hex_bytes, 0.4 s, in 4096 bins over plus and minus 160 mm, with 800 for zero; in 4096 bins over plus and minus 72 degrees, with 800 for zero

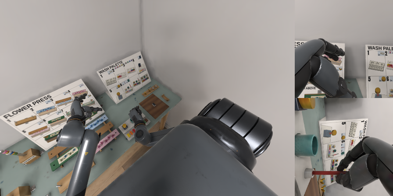R -63 632 371, 29 52 81, -80 -33 50, 0, tips 17 34 123, 24 53 125, 6 44 69, -13 41 61. L -306 462 319, 24 65 73, 79 30 -53, 96, tips 17 13 122, 29 -106 123, 6 -107 125, -18 -107 121. Base. Camera 1535, 0 79 61, 100 0 0

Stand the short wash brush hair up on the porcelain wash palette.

87F7C784F8047F87F6FFF800800800800800800800800800800800800800800800800800800000800800800800800800800800800800800800800800800
